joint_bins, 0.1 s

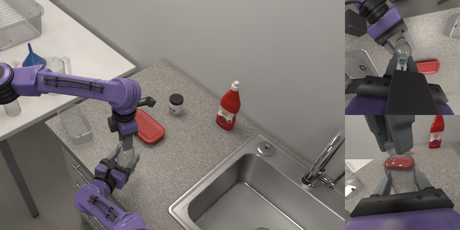R joints 98 25 51 111 -35 74 104, 582 -5 75, 91 37 -17, 37 -93 0, 60. L joints 102 6 85 61 -41 -112 -109, 574 -9 154, 0 0 -100, 35 94 0, 28. Torso joints 780. Camera 175 -523 975, 52 44 -73, 71 -70 8

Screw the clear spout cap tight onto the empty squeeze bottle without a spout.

128 128 128 128 128 128 128 136 127 128 130 128 127 127 117 55 128
